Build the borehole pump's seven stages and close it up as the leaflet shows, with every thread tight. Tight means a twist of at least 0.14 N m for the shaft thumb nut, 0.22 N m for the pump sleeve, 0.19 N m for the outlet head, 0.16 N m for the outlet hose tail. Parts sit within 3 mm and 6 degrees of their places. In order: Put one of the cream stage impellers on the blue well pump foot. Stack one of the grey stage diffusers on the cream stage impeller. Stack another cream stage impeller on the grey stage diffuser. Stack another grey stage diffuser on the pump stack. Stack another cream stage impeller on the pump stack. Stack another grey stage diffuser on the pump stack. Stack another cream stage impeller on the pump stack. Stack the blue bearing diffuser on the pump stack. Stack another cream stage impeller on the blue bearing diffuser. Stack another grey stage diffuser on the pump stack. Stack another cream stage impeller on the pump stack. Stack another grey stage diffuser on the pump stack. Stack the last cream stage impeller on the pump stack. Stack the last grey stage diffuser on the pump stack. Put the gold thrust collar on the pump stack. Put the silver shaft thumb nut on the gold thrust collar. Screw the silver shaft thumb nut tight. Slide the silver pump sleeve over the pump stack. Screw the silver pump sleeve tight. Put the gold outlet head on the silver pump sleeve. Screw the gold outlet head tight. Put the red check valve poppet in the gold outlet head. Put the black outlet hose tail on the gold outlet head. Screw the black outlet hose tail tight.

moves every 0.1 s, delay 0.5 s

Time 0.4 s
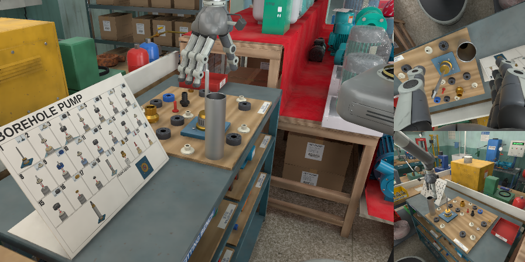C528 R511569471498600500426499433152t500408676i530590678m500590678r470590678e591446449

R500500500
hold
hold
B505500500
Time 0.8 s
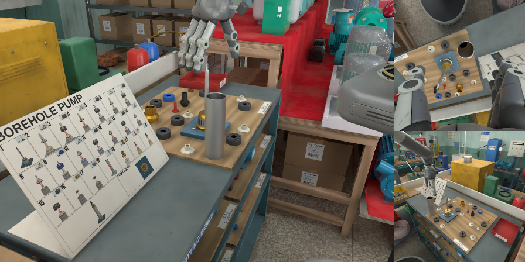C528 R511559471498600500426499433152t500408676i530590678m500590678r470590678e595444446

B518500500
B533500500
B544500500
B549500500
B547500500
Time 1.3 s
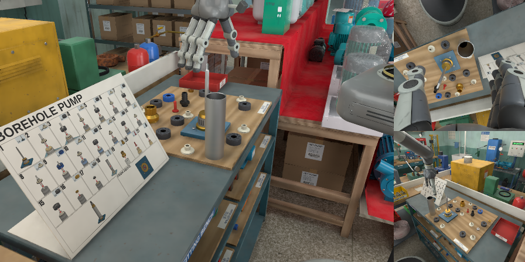C528 R511559471498600500426499433152t500408676i530590678m500590678r470590678e595444446

B536500500
B522500500
hold
hold
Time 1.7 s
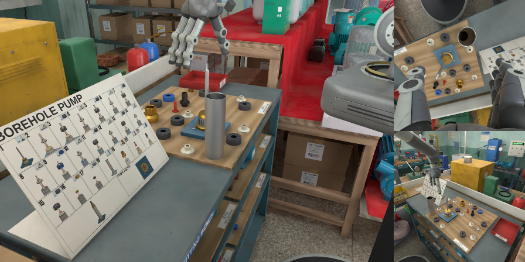C528 R502559481498600500426499433152t500408676i530590678m500590678r470590678e587444456

hold
hold
hold
hold
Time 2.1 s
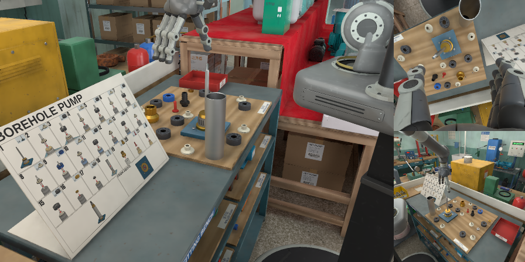C528 R491559493499600499426499433152t500408676i530590678m500590678r470590678e576444468

hold
hold
hold
Ri500502499r500502499
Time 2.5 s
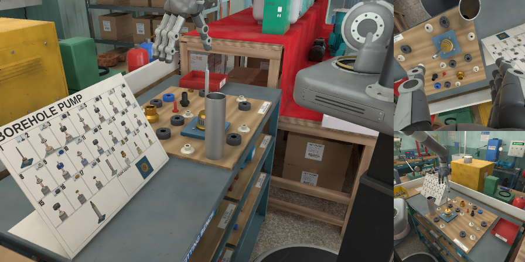C528 R491559493498600500426499433152t500408676i530590678m500590678r470590678e576444468

Ri500510495r500510495
Ri500520490r500520490
Ri500523487r500523487
Ri500523484r500523484
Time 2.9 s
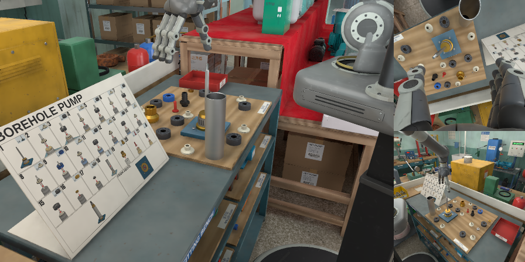C528 R491559493498600500426499433152t500408676i530590678m500590678r470590678e576444468

Ri500515488r500515488
Ri500510492r500510492
hold
hold
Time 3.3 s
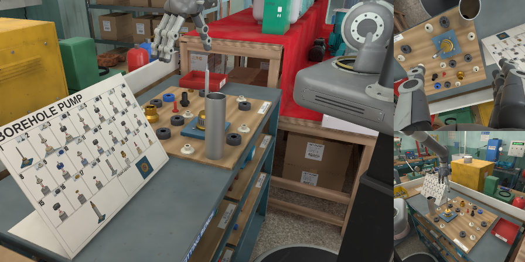C528 R491559493498600500426499433152t500408676i530596675m500590678r470596675e576444468

R495505505
R489511511501501501500t500504500m500496500
R483518516504504504500t500509500m500492500
R480522520507507507500t500506502i500497503m500490503r500497503
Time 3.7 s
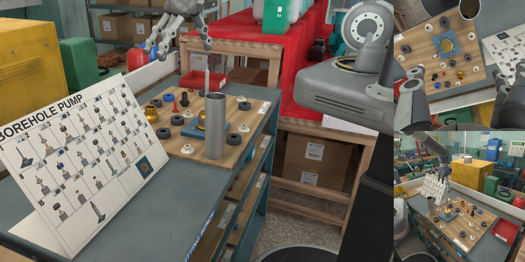C528 R491559493498600500426499433152t500407676i530623658m500590678r470623658e576444468

R477527523508508508500t500501499i500499500m500499499r500499500
R472531527509508509500t500507499m500493499
R469533530509508509500t500509499m500492499
R469533530509507508500t500510499m500490499
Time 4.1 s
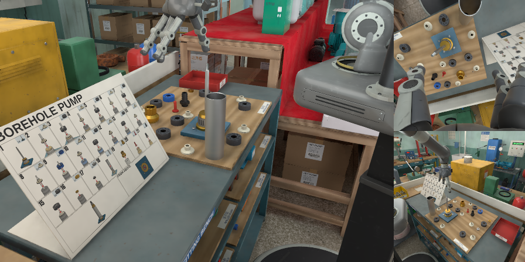C528 R489561495498600500425499433152t500409676i530625656m500589678r470625656e573445470

R469532529510507508500t500508499m500489499
R469532529511508508500t500507500m500489500
R468533529511508508500t500506500m500488500
R468533529511507508500t500507500m500488500
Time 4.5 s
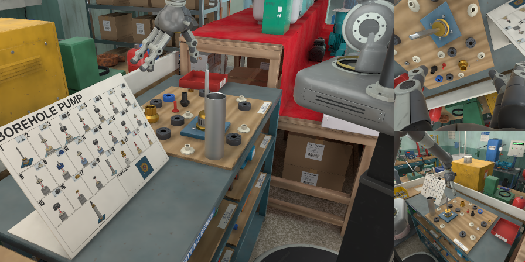C528 R478573506489599512418498443142t500416677i530621660m500580679r470621660e564450473

R469534529511507507500t500508500m500488500
R471535527511508507500t500509500m500488500
R476535524509506506500t500509500m500488500
R481534521507503504500t500509500m500488500
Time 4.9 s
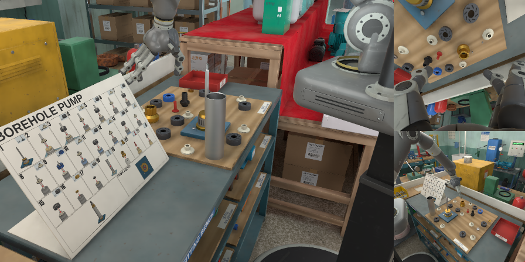C528 R464587519481594527412496453116t500427676i530619662m500566678r470619662e549460475

R486533520t500510500m500488500
R489532517502500501500t500510500m500488500
R493525512t500509500m500488500
R496515507t500511500m500494500
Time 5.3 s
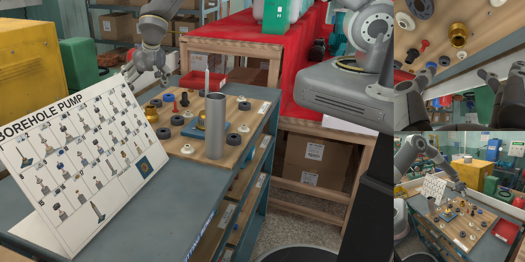C528 R451602532477587544407494463093t500435676i530619662m500551678r470619662e531476470

R499506503t500512500m500495500
Rt500512500m500496500
R500500501t500512500
Rt500513500
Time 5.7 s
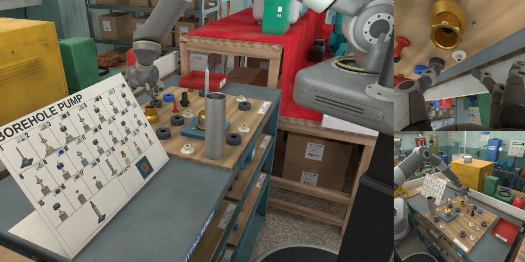C528 R444617541476584549406494466068t500445676i530619662m500537678r470619662e521492470

Rt500506499i500504496m500491498r500504496
Rt500513496i500502499m500478492r500502499
Rt500503499i500506495m500498499r500506495
Rt500502501i500505496m500509503r500505496
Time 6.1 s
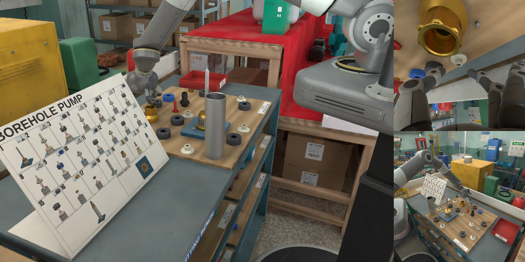C528 R443622543476583550406493466048t500458676i530619662m500529678r470619662e520496471

R500500500i500504496r500504496
R500503500
R500506500
R500510500m500501500
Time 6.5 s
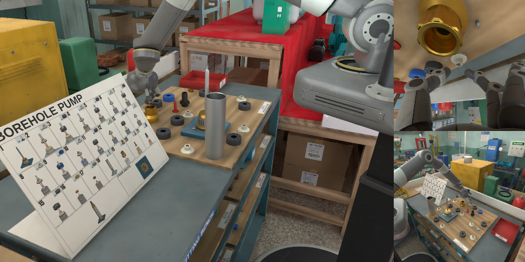C528 R443622543476583550406493466025t500470675i530619662m500518675r470619662e520496471

R501512499
R501510499
R500505500
R501502501
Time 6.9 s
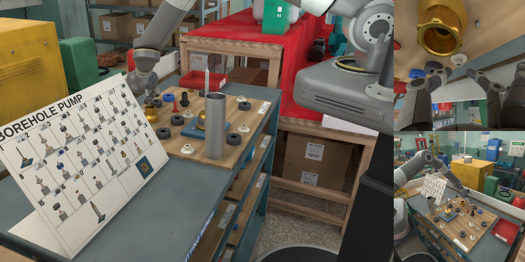C528 R443622543476583550406493466031t500471676i530624658m500526678r470624658e520497471

R501502500
hold
R500500500
hold
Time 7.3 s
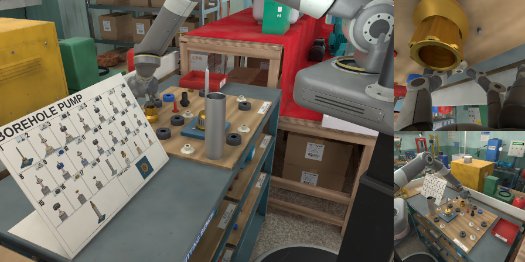C528 R443626543476583550406493466032t500471676i530625657m500527678r470625657e518500471

hold
hold
hold
hold
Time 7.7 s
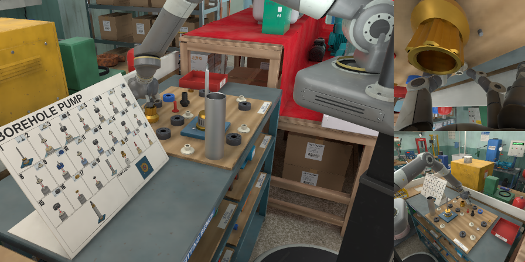C528 R443627543476583550406493466032t500471676i530625657m500527678r470625657e518500471

hold
Rt500505500m500495500
hold
Rt500506500m500495500
Rt500506500m500494500
Rt500505500m500494500
Rt500506500m500499500
Rt500503499i500499501m500496498r500499501
Rt500505497i500495504m500491496r500495504
